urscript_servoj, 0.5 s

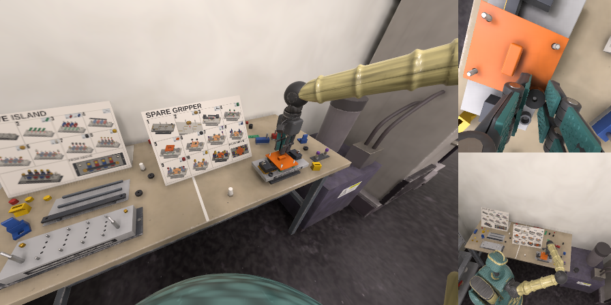R joints 143 39 36 111 -57 -66 106, 680 -230 95, 0 0 -100, 87 50 0, 21. Torso joints 502. Base. Camera 135 0 502, 78 1 -63, 1 -100 0
servoj([2.4875, 0.6773, 0.6336, 1.9437, -0.9883, -1.1482, 1.8559])
rq_move(208)
set_torso([0.502])
set_base([0.000, 0.000, 0.0000])

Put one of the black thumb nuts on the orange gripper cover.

servoj([2.5984, 0.5174, 0.4286, 1.9450, -0.8005, -0.9895, 2.8296])
rq_move(255)
set_base([0.000, 0.000, 0.0003])
